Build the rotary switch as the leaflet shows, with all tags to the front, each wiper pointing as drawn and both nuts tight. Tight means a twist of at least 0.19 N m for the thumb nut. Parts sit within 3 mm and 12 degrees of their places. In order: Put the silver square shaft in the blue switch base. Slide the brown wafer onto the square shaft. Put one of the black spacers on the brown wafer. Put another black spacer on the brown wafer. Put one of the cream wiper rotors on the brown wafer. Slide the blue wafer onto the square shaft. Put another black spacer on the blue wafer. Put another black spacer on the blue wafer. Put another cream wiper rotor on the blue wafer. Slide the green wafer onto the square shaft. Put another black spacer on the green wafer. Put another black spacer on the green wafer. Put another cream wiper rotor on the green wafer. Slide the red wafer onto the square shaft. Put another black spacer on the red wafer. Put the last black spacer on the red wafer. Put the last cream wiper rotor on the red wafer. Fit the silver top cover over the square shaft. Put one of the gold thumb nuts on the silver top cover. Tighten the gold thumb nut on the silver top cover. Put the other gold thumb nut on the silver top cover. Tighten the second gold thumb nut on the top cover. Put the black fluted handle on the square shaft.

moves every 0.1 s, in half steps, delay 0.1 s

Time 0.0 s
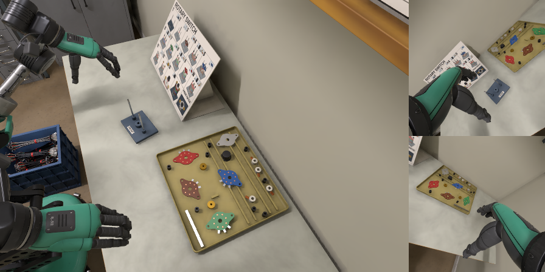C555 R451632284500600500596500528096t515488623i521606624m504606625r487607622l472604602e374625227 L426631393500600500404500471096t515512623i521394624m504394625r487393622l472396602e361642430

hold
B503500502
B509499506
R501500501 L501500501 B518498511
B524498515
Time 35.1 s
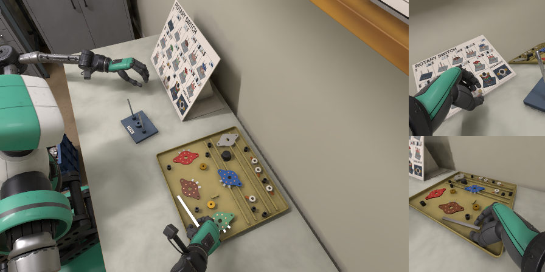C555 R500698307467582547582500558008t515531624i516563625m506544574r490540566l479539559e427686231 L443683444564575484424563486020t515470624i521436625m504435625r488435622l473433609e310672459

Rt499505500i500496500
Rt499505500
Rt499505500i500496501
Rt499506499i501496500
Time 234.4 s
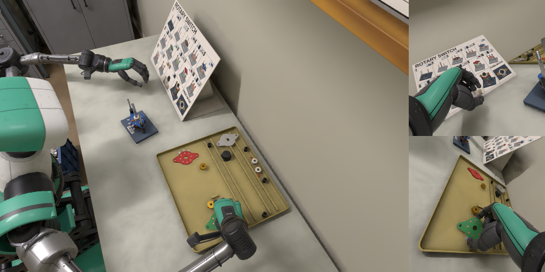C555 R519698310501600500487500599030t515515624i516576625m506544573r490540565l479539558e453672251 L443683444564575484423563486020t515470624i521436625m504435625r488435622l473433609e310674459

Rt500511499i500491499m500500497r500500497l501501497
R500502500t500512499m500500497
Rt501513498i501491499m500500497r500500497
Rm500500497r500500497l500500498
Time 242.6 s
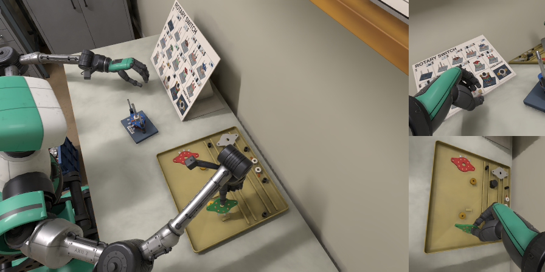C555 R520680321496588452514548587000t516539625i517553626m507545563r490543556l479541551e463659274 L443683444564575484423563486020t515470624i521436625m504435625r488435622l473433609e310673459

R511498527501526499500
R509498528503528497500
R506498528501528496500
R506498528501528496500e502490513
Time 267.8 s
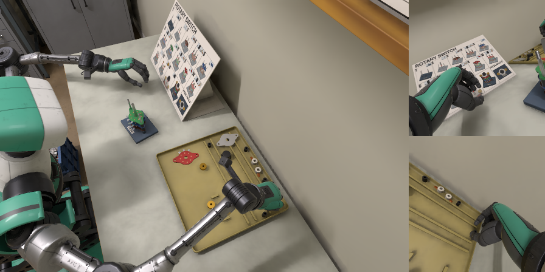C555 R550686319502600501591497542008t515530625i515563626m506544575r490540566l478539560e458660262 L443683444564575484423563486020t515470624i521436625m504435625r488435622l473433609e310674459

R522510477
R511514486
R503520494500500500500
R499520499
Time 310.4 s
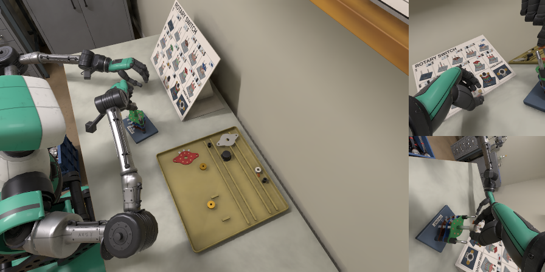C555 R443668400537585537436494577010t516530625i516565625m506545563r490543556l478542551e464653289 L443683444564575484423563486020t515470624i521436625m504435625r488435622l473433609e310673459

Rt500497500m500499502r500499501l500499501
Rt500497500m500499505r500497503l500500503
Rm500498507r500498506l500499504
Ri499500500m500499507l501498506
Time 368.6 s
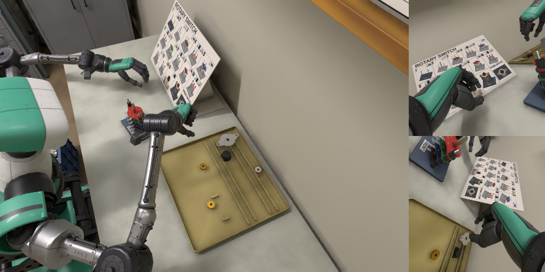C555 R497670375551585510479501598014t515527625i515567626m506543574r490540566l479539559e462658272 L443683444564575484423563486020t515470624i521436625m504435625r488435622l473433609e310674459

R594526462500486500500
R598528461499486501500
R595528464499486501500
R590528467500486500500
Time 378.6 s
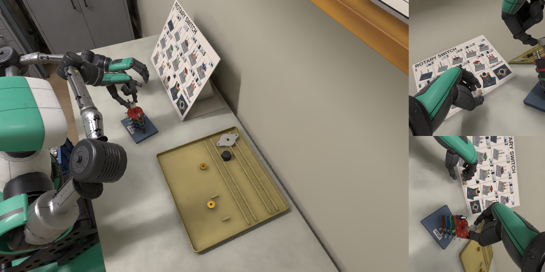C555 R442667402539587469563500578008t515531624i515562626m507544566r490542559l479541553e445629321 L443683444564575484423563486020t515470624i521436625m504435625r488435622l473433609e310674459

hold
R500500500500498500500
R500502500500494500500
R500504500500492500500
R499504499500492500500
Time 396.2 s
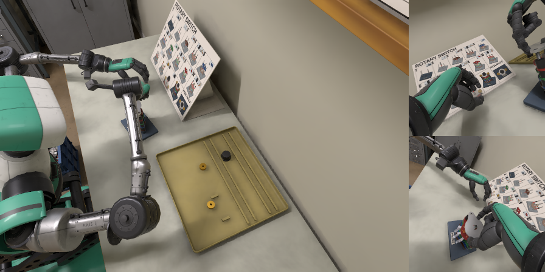C555 R444670401487599501500499600032t516516625i515580626m507545563r490543556l478542551e465654299 L443683444564575484423563486020t515470624i521436625m504435625r488435622l473433609e310673459

R499504499
R501504499
R501502499
R500502500
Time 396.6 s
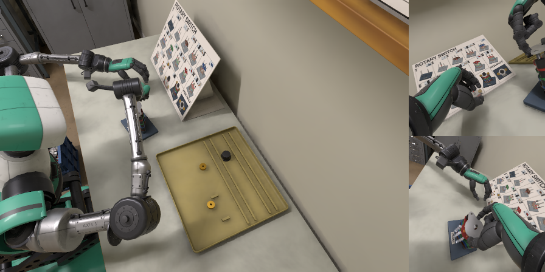C555 R444670401487599501500499600032t516516625i515580626m507545563r490543556l478542551e465654298 L443683444564575484423563486020t515470624i521436625m504435625r488435622l473433609e310673459

R499504501t499512498
R499506501
R499508501
R500508500
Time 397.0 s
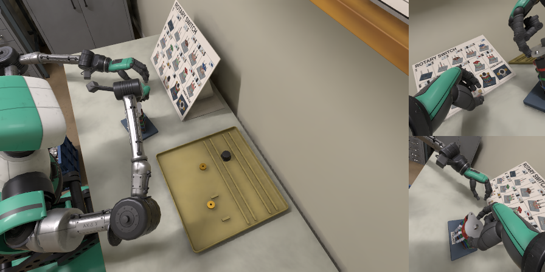C555 R444671401487599501500499600032t516516625i515580626m507545563r490543556l478542551e465655298 L443683444564575484423563486020t515470624i521436625m504435625r488435622l473433609e310673459

R501506499
hold
hold
R500500500t499511499i501489499
Rt499505500i500495500
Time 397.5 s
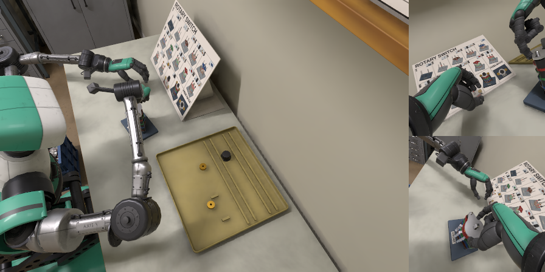C555 R444673401487599501500499600032t516516625i515580626m507545563r490543556l478542551e465655298 L443683444564575484424563486020t515470624i521436625m504435625r488435622l473433609e310673459

R500502500t500499500i500501500
hold
R501500499t500499500i500502500
R501494499t500498500i500502500
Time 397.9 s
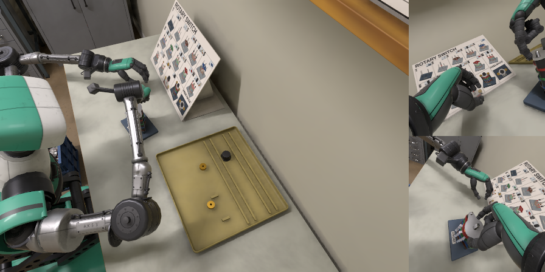C555 R444673401487599501500499600035t516514625i515581626m507545563r490543556l478542551e465656298 L443683444564575484423563486020t515470624i521436625m504435625r488435622l473433609e310673459

R501488499t500497500i500503500
R501478499t500496500i500503500
R500472500i500502500m500499502r500499502l500499502e494480503
R499466501i500500499m500499506r500499505l500499504
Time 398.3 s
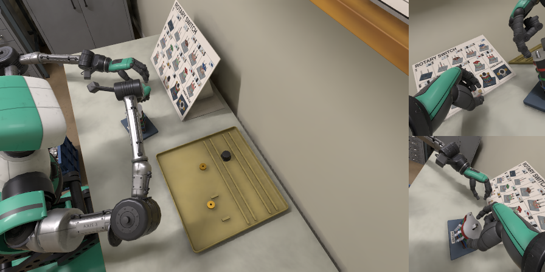C555 R444671400487599501500499600039t516511625i515584626m507545563r490543556l479542551e465655298 L443683444564575484423563486020t515470624i521436625m504435625r488435622l473433609e310673459

R499462501t499499500i500499500m500498507r500499505l500498506
R499466499m500499507r500499505l501498505
R499474499m500500505r500499505l500499504
R500486500m499501504r500499504l500500503
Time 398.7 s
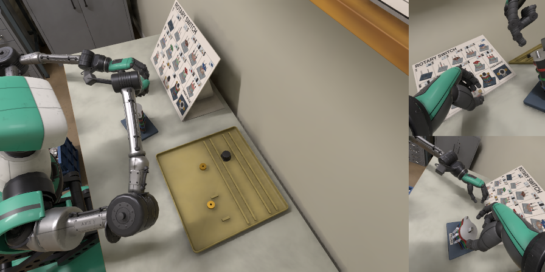C555 R444664401487599501500499600040t515509625i515584625m507543570r490542561l479539556e464651300 L443683444564575484424563486020t515470624i521436625m504435625r488435622l473433609e310673459

R500494500r500499503
Rr500499502
hold
R501498499t500501500i500498500
R510496493500500497500t500507500i500493500
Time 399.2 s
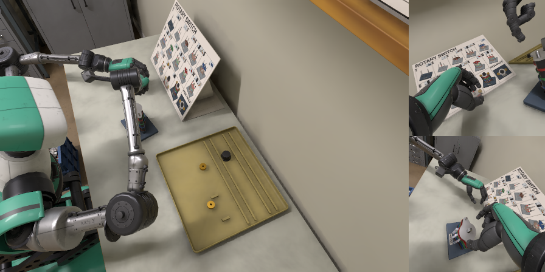C555 R444662401487599501500499600040t515509625i515584626m506544574r490540566l479539559e464650300 L443683444564575484423563486020t515470624i521436625m504435625r488435622l473433609e310673459

R521494484t500510500i500489500
R535494472500500497500t500510500i500488500
R549496464500502497500t500510500i500494500
R558502456500502494500t500503500i500495500
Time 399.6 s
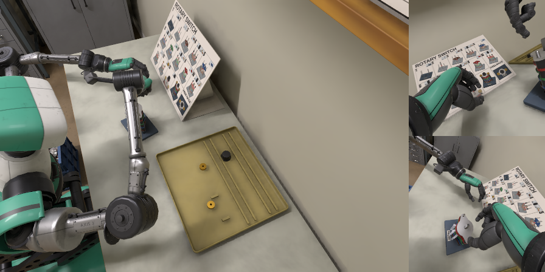C555 R448661398488599501500499600027t515517625i515574626m506544574r490540566l479539559e464651298 L443683444564575484424563486020t515470624i521436625m504435625r488435622l473433609e310673459

R565508452500502494500t500503500e503512456
R568512452500502494500t500502499i500495499e500512456
R571514454500504494500i500499500
R568518455
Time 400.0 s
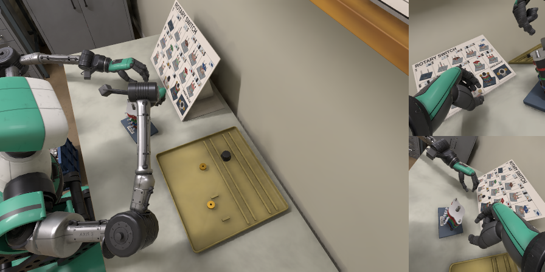C555 R462663388492600502502499600020t515522625i515570626m506544574r490540566l479539559e465654289 L443683444564575484423563486020t515470624i521436625m504435625r488435622l473433609e310674459

R564528453498502496500
R564532453498502496500
R564534456498502496500
R564538456500502497500
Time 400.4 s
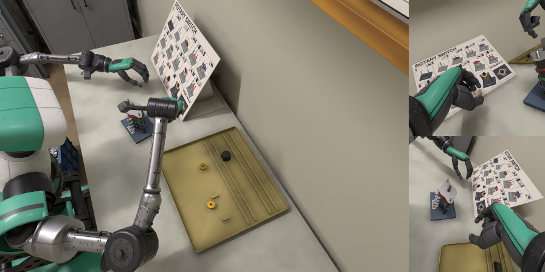C555 R476668379495600502503499600018t515524624i516570626m506544574r490540566l479539559e465659281 L443683444564575484423563486020t515470624i521436625m504435625r488435622l473433609e310673459

R560542458501502496500e495520465
R560544458500502494500
R558542459
R558544459500502497500
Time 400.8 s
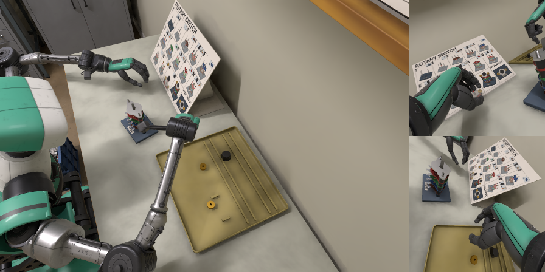C555 R489676370498600502505498600018t515524624i516570626m506544574r490540566l479539559e464664274 L443683444564575484423563486020t515470624i521436625m504435625r488435622l473433609e310674459

R557548458500502497500
R551542461
R542534465500500497500
R532522472
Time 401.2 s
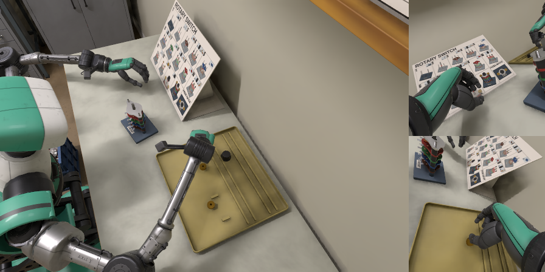C555 R501686361499600502506498600018t515524624i516570626m506544574r490540566l479539559e463669269 L443683444564575484423563486020t515470624i521436625m504435625r488435622l473433609e310674459

R522516483
R511516491
R503520497e497500492
R500522500
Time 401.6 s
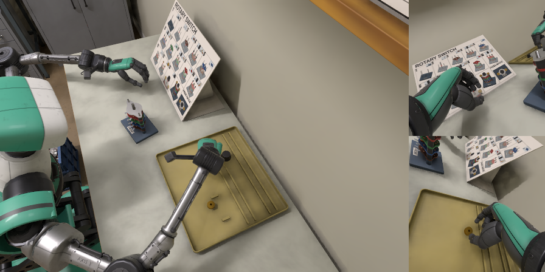C555 R506690357500600502506498600018t515524624i516570626m506544574r490540566l479539559e462671268 L443683444564575484424563486020t515470624i521436625m504435625r488435622l473433609e310674459

R500520500
R499518501
R499514501
R499512499
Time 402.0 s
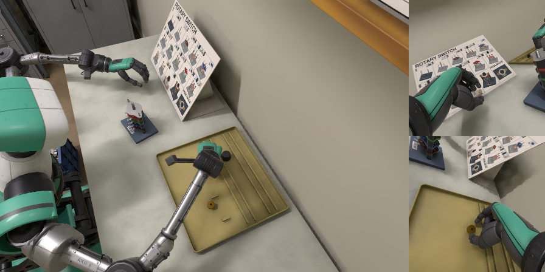C555 R506695357500600502506498600018t515524624i516570626m506544574r490540566l479539559e462672266 L443683444564575484424563486020t515470624i521436625m504435625r488435622l473433609e310674459

R499510499
R499506499
R500504497
hold
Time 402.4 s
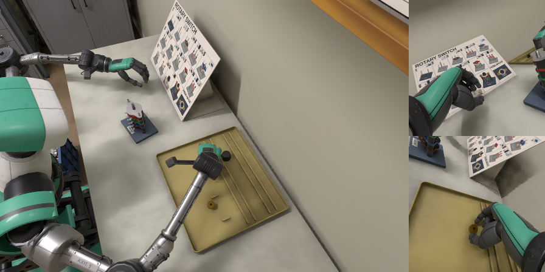C555 R506697357500600502506498600018t515524624i516570626m506544574r490540566l479539559e462672266 L443683444564575484423563486020t515470624i521436625m504435625r488435622l473433609e310674459

hold
hold
R499498499t500503501i500494500
R497498497
Rt500504500i500493499
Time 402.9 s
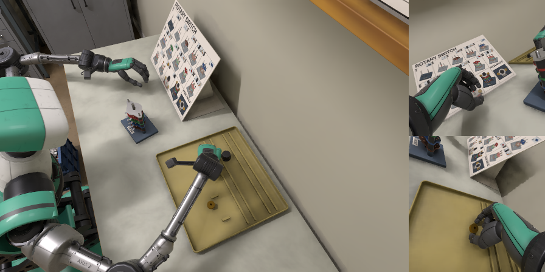C555 R506697357500600502506498600015t515526625i516566626m506544574r490540566l479539559e462673265 L443683444564575484423563486020t515470624i521436625m504435625r488435622l473433609e310674459

R500500497t500505500i500493500
Rt500506500i500494500
Rt500504499i500496499
Rt500508498i501492497m500500498r500500498l500500499
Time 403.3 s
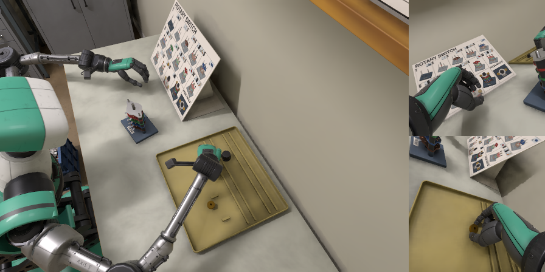C555 R506697356500600502506498600011t515528625i515563627m506544574r490540566l479539559e462673265 L443683444564575484424563486020t515470624i521436625m504435625r488435622l473433609e310674459

Rt501512496i502488495m501500497r500500497l500500497
R499498501l501500497
R499488501t501513496i502487496m500500497r500500497
R500474503t501513497i502488497m500500497r500500497l501501498
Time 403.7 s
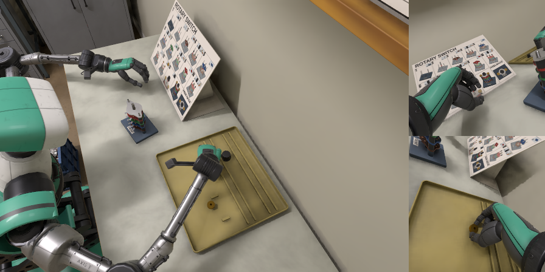C555 R506697357500600502506498600010t515528624i516562625m507544571r490540563l479539556e462673265 L443683444564575484423563486020t515470624i521436625m504435625r488435622l473433609e310674459

R499456501t501511497i502490497m500500497l500500498
R494442503t500507498i501493498m500500497r500500497l500500498
R479432516500496500500t500506499i500494498m500500497l500500498
R463432531500494500500r500501498l500501499
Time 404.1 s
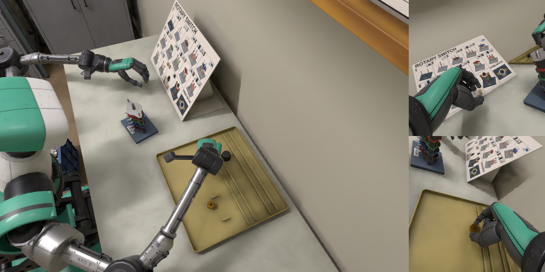C555 R504686358500600502505498600011t515528624i516563625m507544567r490540559l479540554e463669268 L443683444564575484423563486020t515470624i521436625m504435625r488435622l473433609e310674459

R449438539500492500500e505470524
R443444540500492500500r500501500
R442448541500492500500
R440452545500492500500
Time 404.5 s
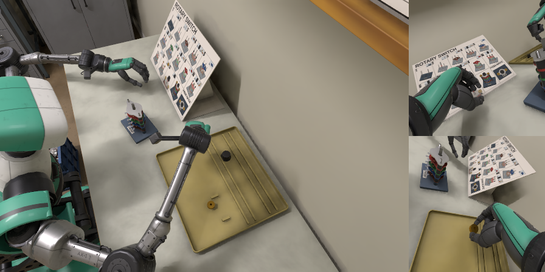C555 R494675365500600502500498600011t515528625i515563625m507544566r490541559l479541553e463665272 L443683444564575484424563486020t515470624i521436625m504435625r488435622l473433609e310674459

R436456550500492500500
R432460551500492500500
R432464551500490500500e502472538
R430470553500490500500e501472540
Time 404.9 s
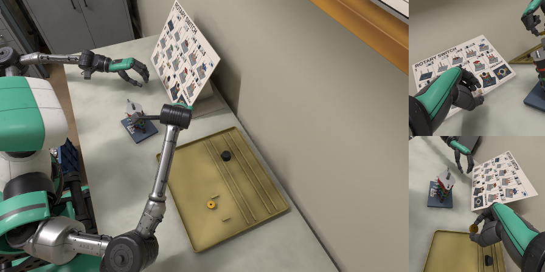C555 R481666375500600502494498600011t515528625i515563625m507544566r490541559l479541553e465660280 L443683444564575484423563486020t515470624i521436625m504435625r488435622l473433609e310674459

R429478551500492500500e501476540
R429486551501492501500e501482540
R432492551501492501500
R430494553500492500500
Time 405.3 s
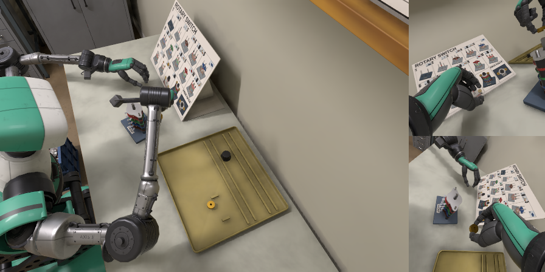C555 R467662386500600502488498599011t515528625i515563625m507544566r490541559l479541553e465655288 L443683444564575484423563486020t515470624i521436625m504435625r488435622l473433609e310674459

R429496554500494500500
R429492557500494500500
R432492557501494501500e491478550
R432496554
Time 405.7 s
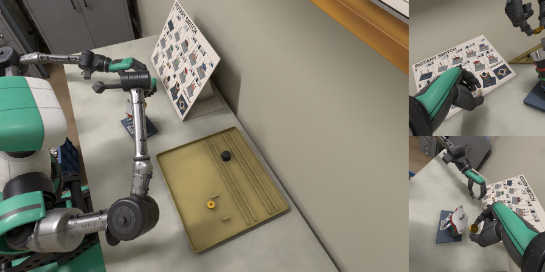C555 R450661399499600501482499598011t515528625i515563625m507544566r490541559l479541553e464651301 L443683444564575484423563486020t515470624i521436625m504435625r488435622l473433609e310673459

R437500548501496499500t500507498i501493498m500500501
R449502542501496499500i501494499
R464502532
R475504520
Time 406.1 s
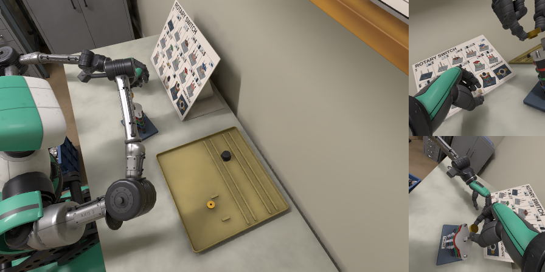C555 R440662408500600501480499598011t515528624i515563626m507544567r490541559l479541553e462649308 L443683445564575484423563486020t515470624i521436625m504435625r488435622l473433609e310673459

R486508509
R493512502
R499512499
R499510499
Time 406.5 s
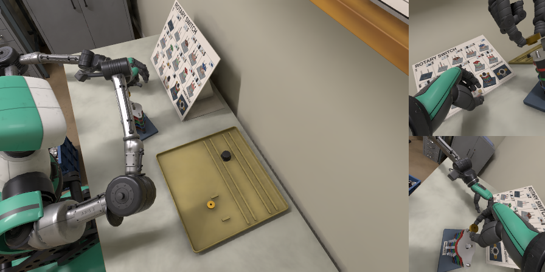C555 R438664409500600502480498598010t515529624i515563626m507544567r490541559l479541553e462649310 L443683444564575484423563486020t515470624i521436625m504435625r488435622l473433609e310673459

R499508499
R499508499
R499506499
R500504500
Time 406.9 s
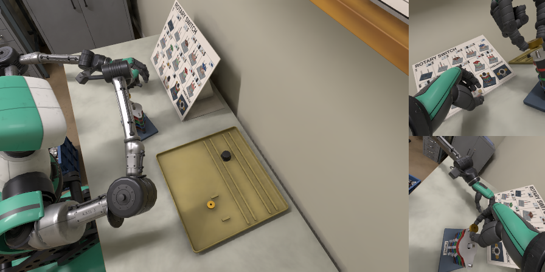C555 R437666409500600502480498598010t515529624i515563626m507544567r490541559l479541553e462650309 L443683444564575484423563486020t515470624i521436625m504435625r488435622l473433609e310673459

R500502500
R499502499
hold
hold
